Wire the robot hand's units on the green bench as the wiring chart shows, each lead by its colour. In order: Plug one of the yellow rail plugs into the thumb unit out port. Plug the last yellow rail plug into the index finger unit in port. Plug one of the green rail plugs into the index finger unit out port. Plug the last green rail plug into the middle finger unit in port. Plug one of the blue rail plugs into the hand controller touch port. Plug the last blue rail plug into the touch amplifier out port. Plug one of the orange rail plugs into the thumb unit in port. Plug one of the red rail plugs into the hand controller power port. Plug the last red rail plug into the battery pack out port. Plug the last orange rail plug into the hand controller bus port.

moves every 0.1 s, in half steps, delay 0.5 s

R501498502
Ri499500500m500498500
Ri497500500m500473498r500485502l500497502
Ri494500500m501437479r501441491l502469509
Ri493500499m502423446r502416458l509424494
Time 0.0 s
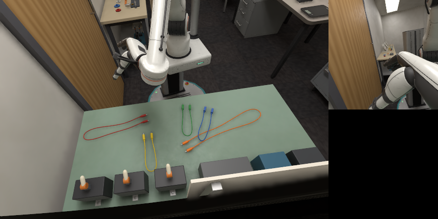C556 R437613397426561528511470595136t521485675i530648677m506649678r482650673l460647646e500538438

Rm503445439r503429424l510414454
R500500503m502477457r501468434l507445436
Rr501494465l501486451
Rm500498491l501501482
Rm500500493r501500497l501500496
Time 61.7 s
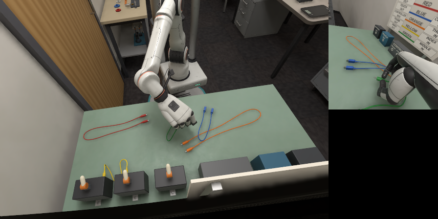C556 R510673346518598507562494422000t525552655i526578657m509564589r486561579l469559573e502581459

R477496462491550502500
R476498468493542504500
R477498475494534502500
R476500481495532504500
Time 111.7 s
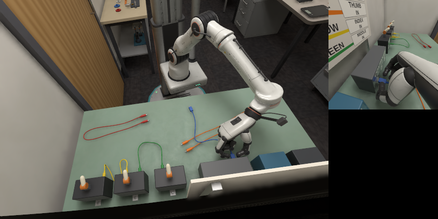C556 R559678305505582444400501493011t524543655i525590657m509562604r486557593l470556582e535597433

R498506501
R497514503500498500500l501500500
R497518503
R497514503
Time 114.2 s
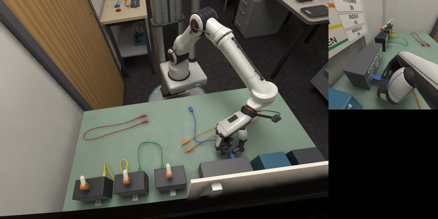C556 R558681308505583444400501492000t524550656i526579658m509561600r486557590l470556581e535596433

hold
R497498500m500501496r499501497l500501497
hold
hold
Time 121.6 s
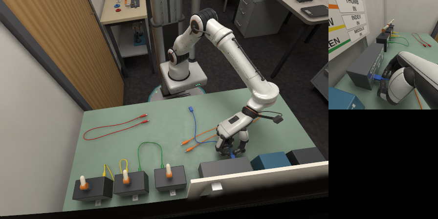C556 R559681306505583444400501491004t525549654i526585656m509564602r486557591l470555582e535597433

hold
R496480508500494500500t500494500i499505500
R494462518503484500500t500493500i499506500
R488452526506470501500
R483458530507458502500
R477466535507448502500
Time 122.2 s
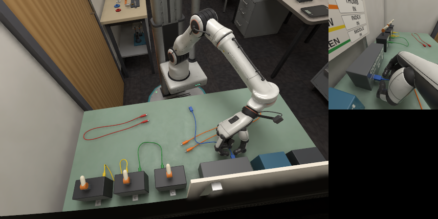C556 R559681306505583444400501492005t524548654i525586657m509561606r486557594l470555585e535597433

R473476540508442504500
R471486540509440505500
R471492537509442505500
R473496533507448505500
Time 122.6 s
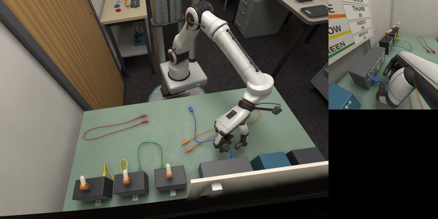C556 R557673311515585449404500471014t524541654i524592657m509561606r486557594l470555585e527589443

R476498528505452506500
R481500524504458505500
R482500520501464502500
R486498517500470500500
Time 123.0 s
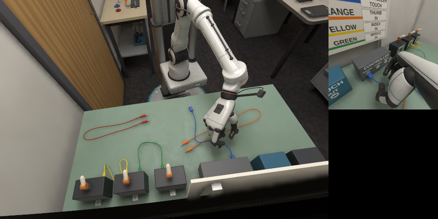C556 R553670319531589466425501433015t524541654i524592657m509561606r486557594l470555585e515582458

R486500514502472499500
R487500513502472499500
R487500513500472500500
R487500513500472500500
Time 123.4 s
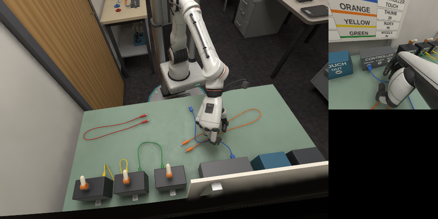C556 R549670325537590479451500413015t524541654i524592657m509562606r486557594l470555585e511580465

R489502515500472500500
R489502515500472500500
R487502516502468499500
R486500517502464499500
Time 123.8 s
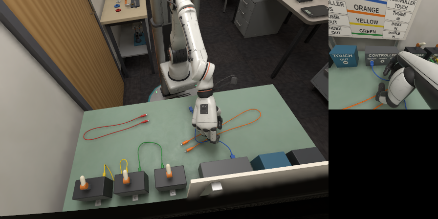C556 R547670329541591488470501405015t524541654i524592657m509562606r486557594l470555585e509580467

R486500517500462500500
R485500520500456500500
R482502525502446499500
R479504528502440499500
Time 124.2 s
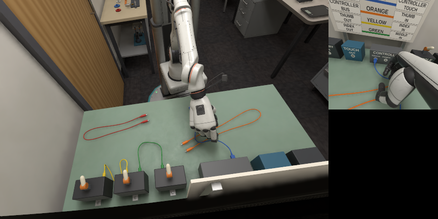C556 R544671332542591497492501400015t524541654i524592657m509562606r486557594l470555585e508580466

R479504528502440499500
R480504529502440499500
R480504529503440500500
R479504531503438500500
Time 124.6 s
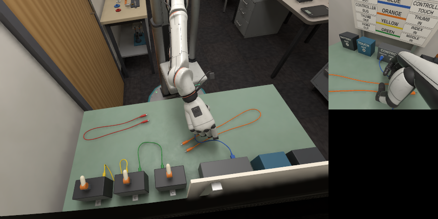C556 R541671337540591511525500403015t524541654i524592657m509562606r486557594l470555585e506581460

R479504531504438499500
R478504533507440499500
R477506535510440497500
R477506538513438497500
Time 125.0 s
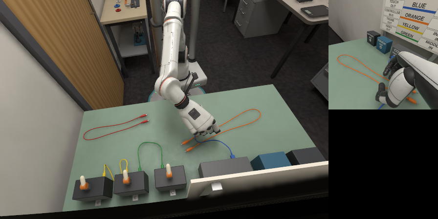C556 R536672344532591526564499423015t524541654i524592657m509562606r486557594l470555585e503584449

R477508538514440499500
R476510540514440501500
R475512542514442501500
R476516540513448503500
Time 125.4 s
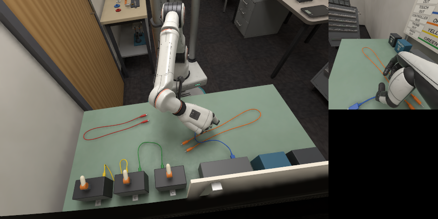C556 R531673352518590538591499459015t524541654i524592657m509562606r486557594l470555585e501590436

R478522539511454504500
R486528530511466504500
R491532520508480504500
R495524512
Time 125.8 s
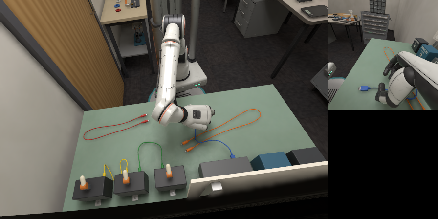C556 R525674360500588548600499502015t524541654i524592657m509562606r486557594l470555585e502597425

R498508507
hold
hold
R500506513
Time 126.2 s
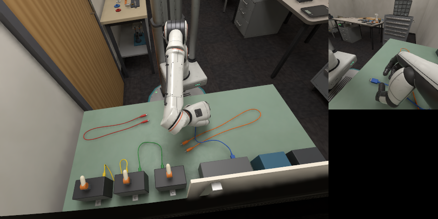C556 R521680366487586550596499526015t524541654i524592657m509562606r486557594l470555585e504599421

R499512524
R499516527500498500500
R499516524
R500518516
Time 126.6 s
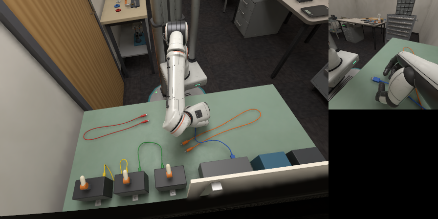C556 R521681367486585551596500527015t524541654i524592657m509562606r486557594l470555585e504600421

R499518508
hold
R498502501498500501500
hold
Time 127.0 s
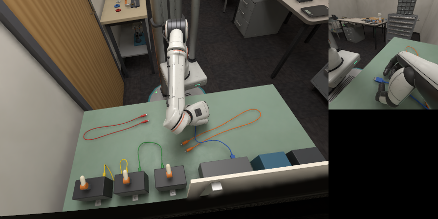C556 R521685372485585551596500528015t524541654i524592657m509562606r486557594l470555585e504598423

R500498503500500500500
hold
hold
hold
